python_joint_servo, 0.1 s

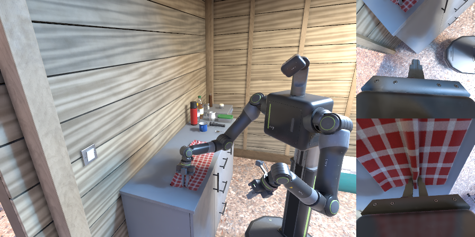R joints 41 9 56 21 -85 138, 665 -207 16, 17 19 -97, -73 68 0, 13. L joints 20 18 116 50 -108 -66, 497 176 160, 25 -50 -83, -96 1 -29, 0. Torso joints 802. Camera 1047 769 830, -33 -88 -34, -93 37 -6
right.servo_j([0.720, 0.162, 0.977, 0.360, -1.491, 2.402])
right.gripper.move(0.013)
left.servo_j([0.355, 0.306, 2.023, 0.864, -1.878, -1.144])
left.gripper.move(0.000)
torso.move(0.802)

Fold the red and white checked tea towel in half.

right.servo_j([0.720, 0.162, 0.982, 0.362, -1.501, 2.405])
right.gripper.move(0.007)
left.servo_j([0.356, 0.306, 2.022, 0.864, -1.878, -1.144])
